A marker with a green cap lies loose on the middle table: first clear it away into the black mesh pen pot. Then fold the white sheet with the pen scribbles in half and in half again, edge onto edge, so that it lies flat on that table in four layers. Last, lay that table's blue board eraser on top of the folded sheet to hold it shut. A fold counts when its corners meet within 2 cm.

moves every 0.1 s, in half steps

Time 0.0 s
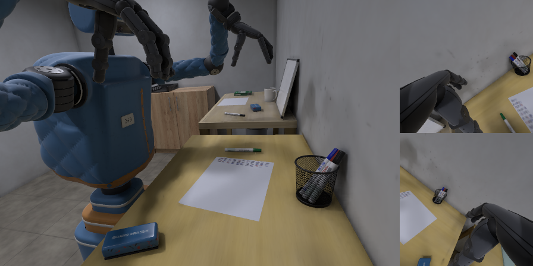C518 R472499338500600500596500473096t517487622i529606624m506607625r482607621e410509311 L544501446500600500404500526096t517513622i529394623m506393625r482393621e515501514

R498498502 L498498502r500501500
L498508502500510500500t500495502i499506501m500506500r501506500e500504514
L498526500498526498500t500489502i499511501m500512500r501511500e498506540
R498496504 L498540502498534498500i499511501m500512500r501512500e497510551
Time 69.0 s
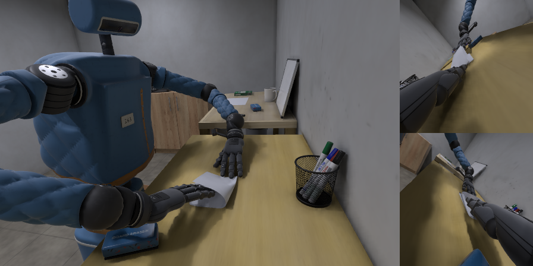C518 R477587356521595521567470568028t559603574i533642597m506652602r478645596e388511312 L518596421494595470519531593030t559397574i533357596m506345599r478355596e508536527

R539450512496506504500 Lm500504505
R567466527495508507500 Lm500505505
R574480530495510507500 Li500501501m500505506
R549488521 Lm500505506
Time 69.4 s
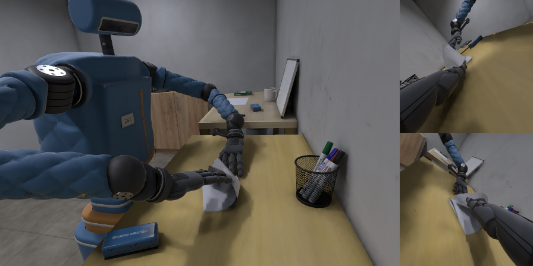C518 R488580360519597517571475566028t559603574i533642597m506653602r478645596e397514311 L518596421494595470519531593029t559397574i533357596m506346599r478355596e508536527

Rr500499501 Lm500506506
hold
Lm500506506
hold
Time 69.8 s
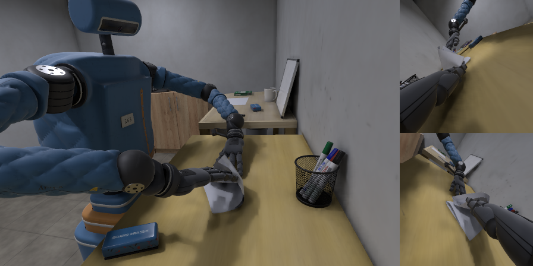C518 R492579361518597516573476564028t559603574i533642597m506653602r478644597e399514311 L518596421494595470519531593028t559397574i533358597m506346600r478355596e508536527

hold
R497510488498494500500 Lm500506507
R495520474498488502500
R495522472498486502500
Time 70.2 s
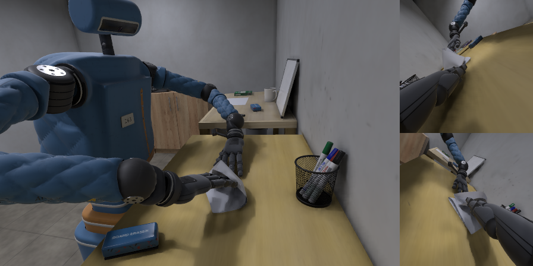C518 R491583357516597517569477569028t559603574i533642597m506653602r478644597e399515311 L518596421494595470519531593029t558397574i533358597m506346600r478355596e508536527

R495522474498486502500
R497524474498486502500e516506500
R499526474498484500500 Lm500507507
R499524476496486500500
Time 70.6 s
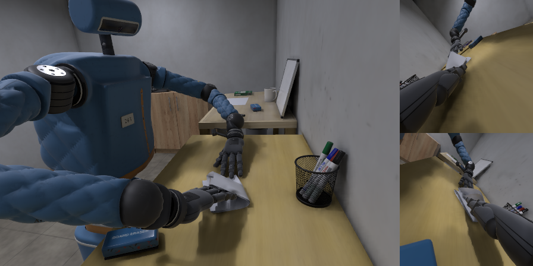C518 R491589351514598517561478576028t559603574i533642597m506653602r478644597e402517311 L518596421494595469519531593028t558397574i533358597m506347601r478355596e508536527

R500526480498488502500 Lm500507508
R499524488
R498522496498498500500
R496512498
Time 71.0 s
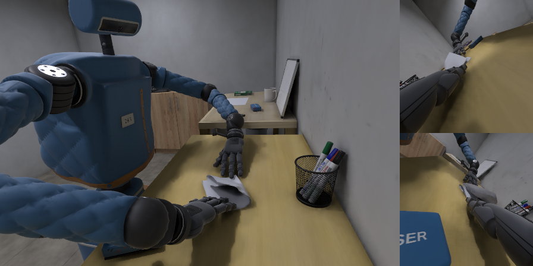C518 R491594349513598517557478579029t559603574i533643596m506655599r478644597e405520312 L518596421494595469519531593028t558397574i533358597m506347601r478355596e508536528

hold
hold
Rm500497503
R498502500m500496504
R498492500 Lm500507507
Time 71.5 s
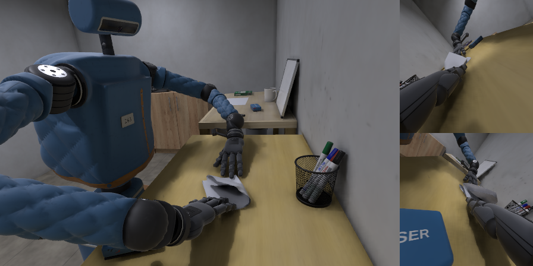C518 R491594349513598518557478579029t559603574i533643596m506654599r478644597e405520312 L518596421494595469519531593028t558397574i533358597m506347601r478355596e508536527

R498478500m500496505
R487472487496500502500m500497504
R470476463496500502500m500500501
R463468454494500505500m500501498
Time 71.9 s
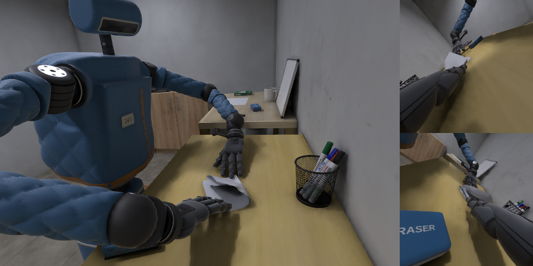C518 R487590344512598516557480579027t559603574i533642597m506651603r478644597e401517311 L518596421494595469519531593028t558397574i533358597m506347601r478355596e508536527

R467452457493500507500m500501498
R479432472493500507500
R489414489491500507500m500501499 Lm500507507
R508420517491500507500
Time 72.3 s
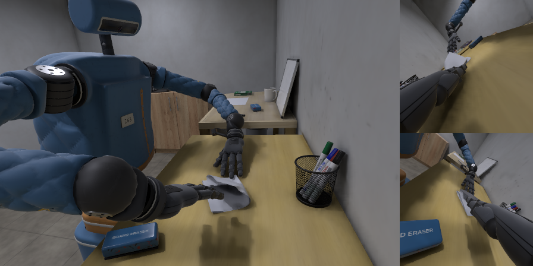C518 R483573338507599509558489580028t559603574i533642597m506653601r478644597e394511311 L518596421494595469519531593028t558397574i533358597m506347601r478355596e508536527

R527448547494500505500
R542476568496500502500
R549492577496500502500e566514501
R537512560
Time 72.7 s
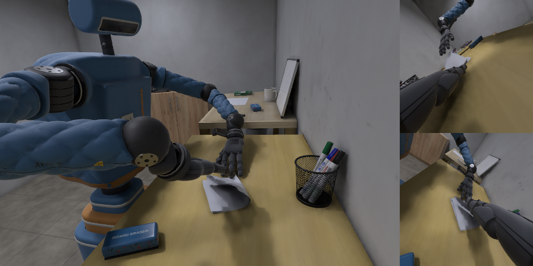C518 R492569352504600505558493581028t559603574i533642597m506653601r478644597e403512311 L518596421494595469519531593028t558397574i533358597m506347601r478355596e508536527

R517530526
R500542502 Lm500507508
R496540496502500498500
R492536497502500498500
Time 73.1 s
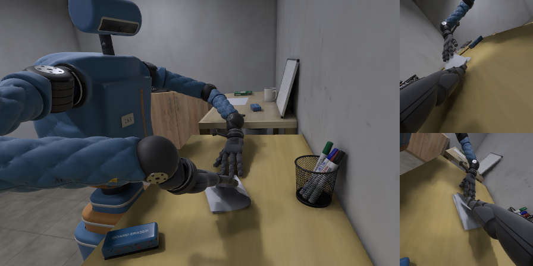C518 R493578353504600506559493581028t559603574i533642597m506653601r478644597e406515311 L518596421494595469519531593028t558397574i533358597m506347601r478355596e508536528

R492530497502500498500
R494528497504500498500
R494528497
R496520498502500498500
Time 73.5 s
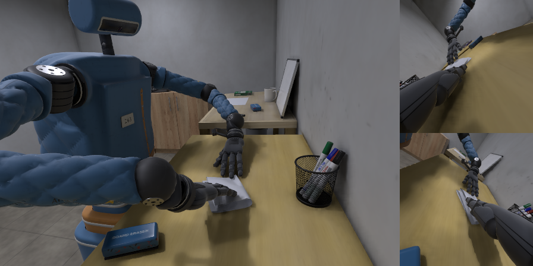C518 R491585352506600508558490581028t559603574i533642597m506653601r478644597e406517312 L518596421494595469519531593028t558397574i533358597m506347602r478355596e508536528

hold
hold
R498496502
hold
R498498502 Lm500508507
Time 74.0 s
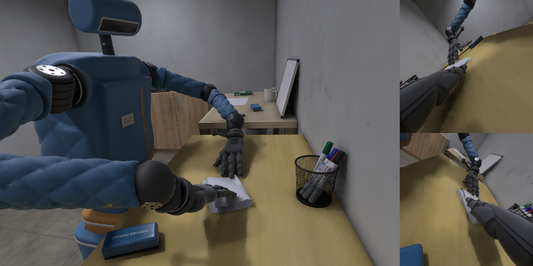C518 R491586352506599509558489580028t559603574i533642597m506653601r478644597e405518312 L518596421494595469519531593028t558397574i533358597m506347602r478355596e508536528

R494504501
R492510499502500498500
R492516501504500498500 Lm500507507
R496518500504500498500
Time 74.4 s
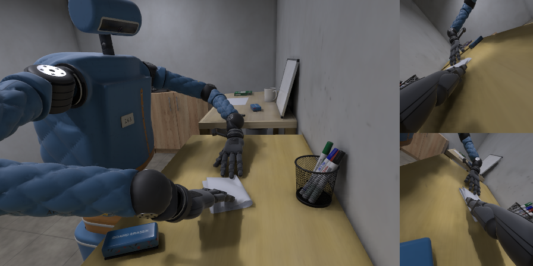C518 R490589351507599510558488580028t559603574i533642597m506653601r478644597e404518312 L518596420494595469519531593028t558397574i533358597m506348601r478355596e508536527

R498520502504500496500
R500518502
R498510502502500500500
R498504502
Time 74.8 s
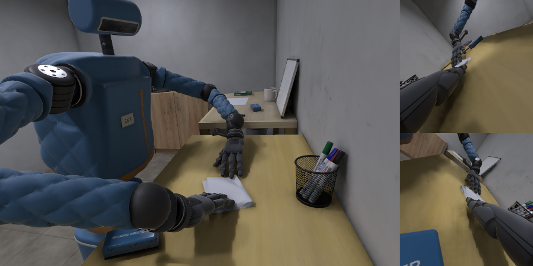C518 R490592352510599513558484580029t559603574i533642597m506655599r478644597e405520312 L518596421494595469519531593028t558397574i533358597m506347601r478355596e508536527

Rm500498503
hold
Rm500497504 L498500504
L498484504m500506508
Rm500496504 L500468500
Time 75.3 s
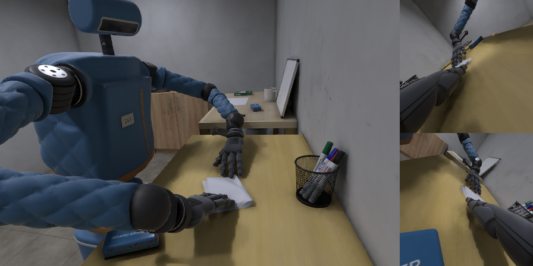C518 R490592352510599514558483580029t559603574i533642597m506655599r478644597e405520312 L518595421494595470519531593027t558397574i533358597m506349603r478355596e508535528

Rm500496505 L508464477
Rm500495505 L517470450504500500500m500499498
L525482431m500496495
Rm500495505 L530488422502500498500
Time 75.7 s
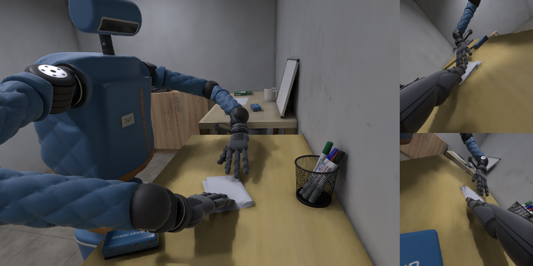C518 R490592352510599514558483580029t559603574i533642597m506654600r478644597e405520312 L521589413494596472519529594025t559397574i533358597m506353609r478355596e510532517

Rm500495506 L530492420502500498500m500495494e500500403
L530494420502500498500e493498398
L527502429
Rm500494507 L520508444502498500500m500496495
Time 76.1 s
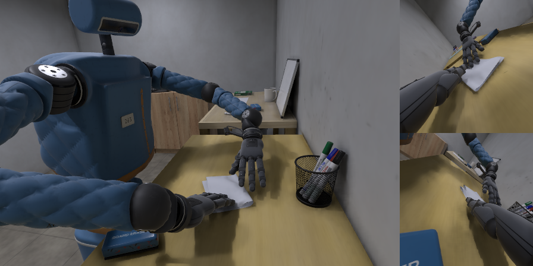C518 R490592352510599514558483580029t559603574i533642597m506654600r478644597e404520312 L528588395494596474520527594026t558397574i533358597m506351607r478355596e509532496

L509518471
L501524494
Rm500493507 L498526504
L498524504i500499500
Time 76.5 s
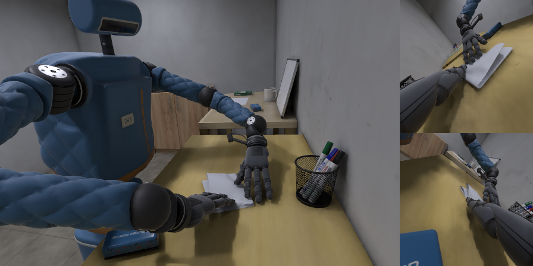C518 R490592352510599514558483580028t559603574i533642597m506654600r478644597e404520312 L530593389494597475519526595026t558397574i533358597m506351606r478355596e506535489

L496516502500500498500
Rm500494507 L496510502m500498497
hold
Li500501501m500498497
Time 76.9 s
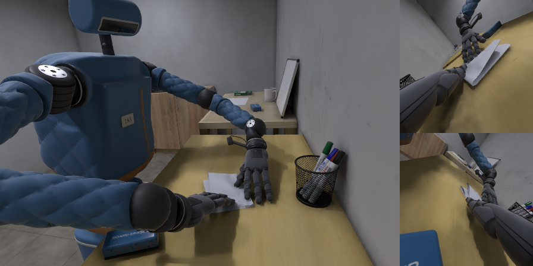C518 R490592352510598514558483580028t559603574i533642597m506653601r478644597e404520312 L530595389494596472519528594029t558397574i534355595m506347602r478355596e505537489

L496500504
L496484504i500502502
L497470510i500503503m500499497
Rm500493507 L494470539
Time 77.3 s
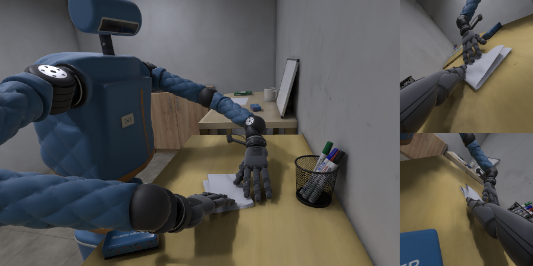C518 R490592352510598514558482580028t559603574i533642597m506653601r478644597e404520312 L530592390494596474519527594028t558397574i533358597m506348603r478355596e506535491

L489480564i500500499m500498497e522484570
L491498561i500499499e515494561
L493514545m500498498e502508538
L495526525m500497496e496518515
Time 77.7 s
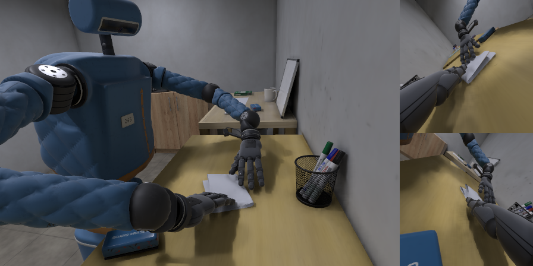C518 R490592352510598514558483580028t559603574i533642597m506653601r478644597e404520312 L528592402495597474519526595028t558397574i533357596m506348603r478355596e510534505

L497526510m500498497
L496516502m500497497
Lm500504504
L498504502m500504504
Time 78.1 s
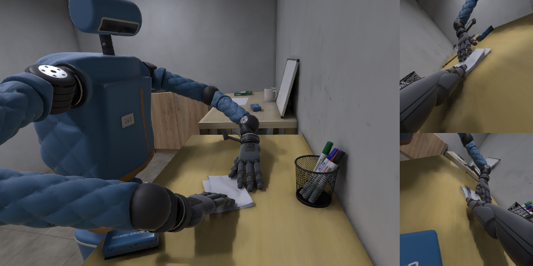C518 R490592352510598514558483580028t559603574i533642597m506653601r478644597e404520312 L528595403495596473519527594030t558397574i533356595m506345600r478355596e509536505

Li500502502m500502501
L498502502i500502503m500502501
L498488502m500502502
L496472504i500503503m500502502r500501501
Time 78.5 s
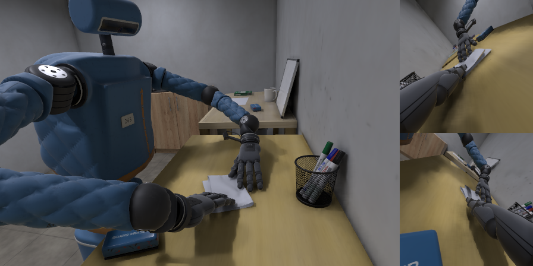C518 R490592352510598514558483580028t559603574i533642597m506653601r478644597e404520312 L528595403494596473519527594029t558397574i533357596m506347600r478355596e509536506

L487464507502496500500r500501500
L471468513500488500500i500500499
L464478518500486498500m500500501
L464490518500486498500i500499499e513456525
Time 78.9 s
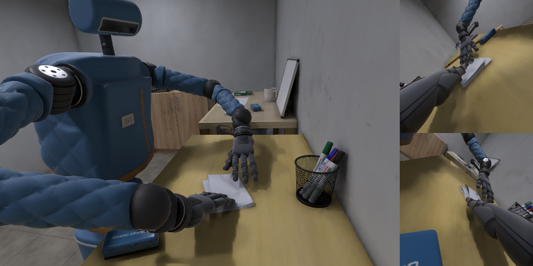C518 R490592352510598514558483580028t559603574i533642597m506653601r478644597e404520312 L523589405497596474512526596027t558397574i533358597m506348601r478356597e512529512

L465496516498486500500m500499500e513446513
L465496516498486500500i500499500r500500501e512446503
L464496518500488502500e507466507
L464496516500490504500e500498516
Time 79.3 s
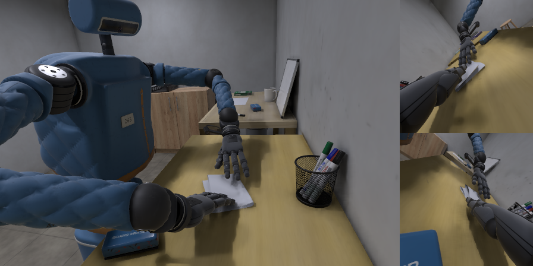C518 R490592352510598514558483580028t559603574i533642597m506653601r478644597e404520312 L517588408500596473504527596029t558397574i533357596m506347601r478355597e514517515

L465498514498490502500e493532527
L469498513498488500500e486554534
L471498513498488500500
L467498514498488500500
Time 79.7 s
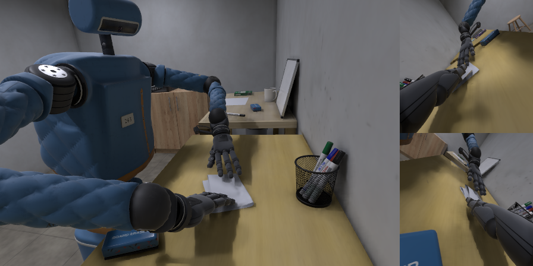C518 R490592352510598514558483580028t559603574i533642597m506653601r478644597e404520312 L510588411501596472495528596029t558397574i533357597m506347601r478356597e511528522

L448500522500480498500
L439504527498476498500
Rm500493508 L462514520498484500500
L485526510500494500500
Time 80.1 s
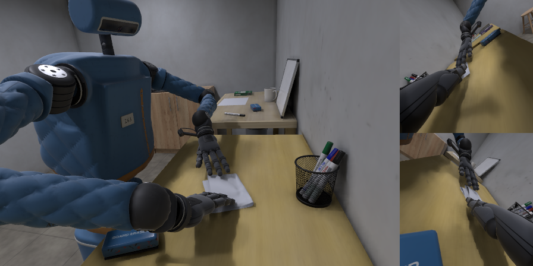C518 R490592352510598514558483580028t559603574i533642597m506653601r478644597e404520312 L499590415505596471480529594029t559397574i533357597m506347601r478356597e504543529

L494532503
Rm500493507 L496530500
L498516500
Lm500501501
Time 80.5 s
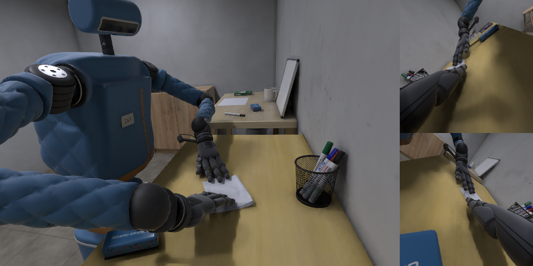C518 R490592352511598514558482580028t559603574i533642597m506653602r478644597e404520312 L499596415506595471480530593029t559397574i533357596m506346600r478355597e501547529

L498502502i500501500m500502502
hold
hold
R496490502508500495500m500494507 Lm500503503r500501500
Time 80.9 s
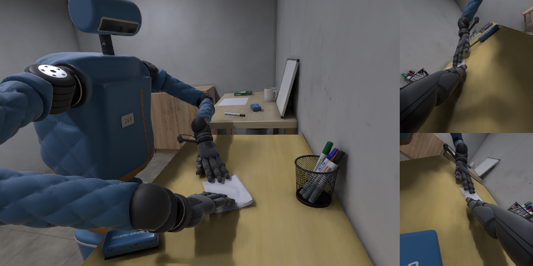C518 R490592352511598514558482580028t559603574i533642597m506653602r478644597e404520312 L499596415506595470480530593029t559397574i533357596m506346600r478355597e501547529

R494472505517498488500
R482446498509492491500m500499501
R467426491498486498500m500504495 Lm500503504
R458418486492482503500m500505494
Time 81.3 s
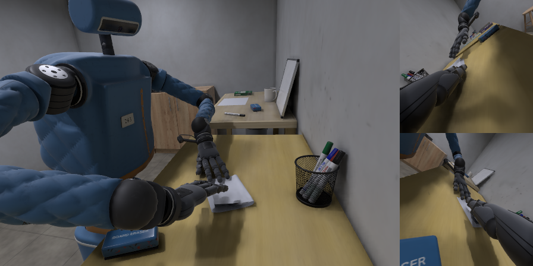C518 R486582351515597521552474582026t559603574i533642597m506648606r478644597e398516311 L499596415506595470480530593029t559397574i533357596m506346600r478356596e501547529

R456416485490482505500m500504495 Lm500504504
R456418487490482505500 Li500500501m500504505r500500501
R457420489490482505500m500501499
R459418488490482505500 Lm500504505
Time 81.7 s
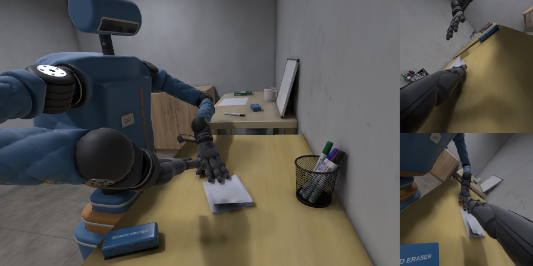C518 R477564348510598516540482590028t559603574i533642597m506653601r478644597e391509311 L499596415506595470480530593029t558397574i533357596m506346600r478355597e501547529

R461420488490482505500 Lm500505505
R475450495
R492482501
Lm500505505
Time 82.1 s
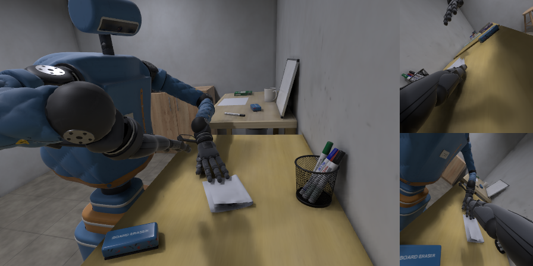C518 R471553346507599512533486593028t559603574i533642597m506653601r478644597e388506312 L499596415506595470480530593029t558397574i533357596m506346600r478356597e501547529

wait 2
Lm500505506
Rt503498501i500499501
Rt518481512i499491510m500494507r500498502
Rt521453530i498483516m500479516r501490510
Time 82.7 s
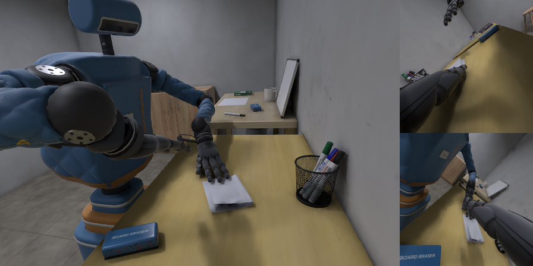C518 R471553346507599512533486593031t565599577i533640600m506651603r478643598e388506312 L499595415506595470480531593029t558397574i533357596m506347601r478356597e501547529

Rt498425543i496470522m500469519r502483514
Rt456412538i497477515m500464514r503471519
Rt442430519i498482509m500476507r502479512
Rt460460503i499492504m500487503r502484507
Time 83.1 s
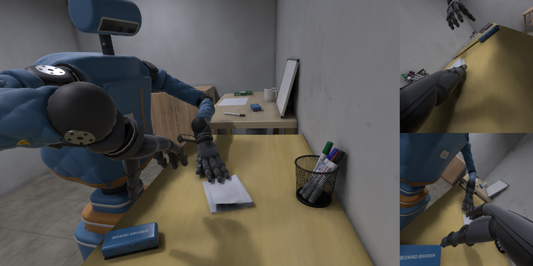C518 R471553346507599512533486593090t539505625i530610622m506611624r481616618e388506312 L499595415506595470480531593029t558397574i533357596m506347601r478356597e501547529

Rt484482497m500496501r501491503
Rt491493498
R492500501498494500500t493505501i499490502m500495500r501494501 Lm500506506
R477504494494482501500t495507501m500490500r501490500
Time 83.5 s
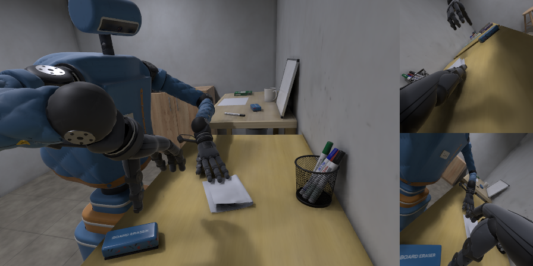C518 R471553345506599512532487594096t518489623i529603624m506606625r482606621e388506312 L499595415506595470480531593029t558397574i533357596m506347601r478356597e501547529

R465508492492472503500t498509501m500489500r501489500
R461510490492468503500i500497500m500495500r500495500
R461510490492468501500i500499500m500501500r500497500
R461510490492468501500t500512501i500493501m500497500
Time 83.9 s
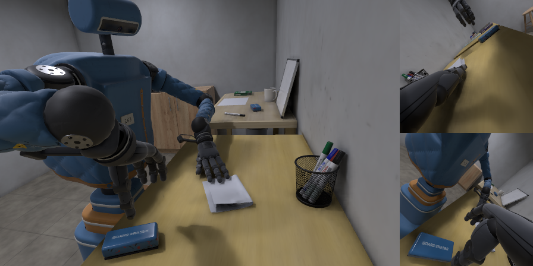C518 R464556343503600508512492599082t517498624i528596625m506597625r483596621e388506312 L499595415506595470480531593029t558397574i533357596m506347601r478356597e501547529

R459512490490468503500t500501500i500501500m500499500
R459514490490468503500t500508501i500496500m500496500
R465522492492472503500t500495499i500502499m500499500
R477544492494482503500
